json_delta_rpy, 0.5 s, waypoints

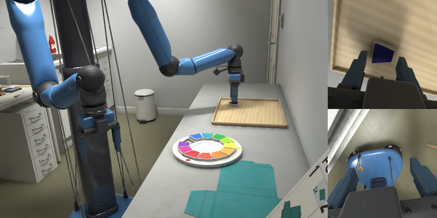R 439 -142 87, 0 0 -100, 0 -100 0, 94. L 244 626 52, 0 -1 -100, 75 -67 1, 53. Camera 1193 -393 474, -80 51 -32, 55 83 -6

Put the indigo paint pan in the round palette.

{"right": {"position": {"x": 0.0, "y": -0.1, "z": -0.1}}, "left": {"position": {"x": 0.9, "y": -1.5, "z": -24.0}, "rotation": {"roll": 0.1, "pitch": 0.0, "yaw": 0.0}}}
